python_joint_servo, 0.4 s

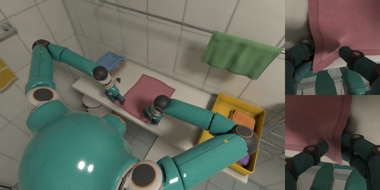R joints 91 56 -83 128 -103 61 1, 356 -42 887, 7 30 -95, 7 -95 -30, 9, tips 0 -14 145, 12 12 147, -12 13 146. L joints 82 79 -79 137 -102 59 -8, 344 162 887, 10 -27 -96, 3 -96 28, 16, tips 0 17 145, 12 -16 146, -12 -15 146. Torso joints 463. Base. Camera -11 -280 1667, 48 37 -79, 58 -81 -2
right.servo_j([1.586, 0.977, -1.442, 2.234, -1.797, 1.071, 0.010])
right.gripper.move(0.009)
right.move_thumb(0.000, -0.014, 0.145)
right.move_index(0.012, 0.012, 0.147)
right.move_middle(-0.012, 0.013, 0.146)
left.servo_j([1.430, 1.372, -1.384, 2.395, -1.774, 1.027, -0.138])
left.gripper.move(0.016)
left.move_thumb(0.000, 0.017, 0.145)
left.move_index(0.012, -0.016, 0.146)
left.move_middle(-0.012, -0.015, 0.146)
torso.move(0.463)
base.move(0.000, 0.000, 0.000)

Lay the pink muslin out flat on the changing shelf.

right.servo_j([1.598, 0.986, -1.444, 2.236, -1.778, 1.094, 0.000])
right.gripper.move(0.029)
right.move_thumb(0.000, -0.024, 0.145)
right.move_index(0.012, 0.023, 0.146)
right.move_middle(-0.012, 0.023, 0.146)
left.servo_j([1.432, 1.399, -1.383, 2.400, -1.763, 1.042, -0.161])
left.gripper.move(0.029)
left.move_thumb(0.000, 0.024, 0.146)
left.move_index(0.012, -0.023, 0.147)
left.move_middle(-0.012, -0.023, 0.147)
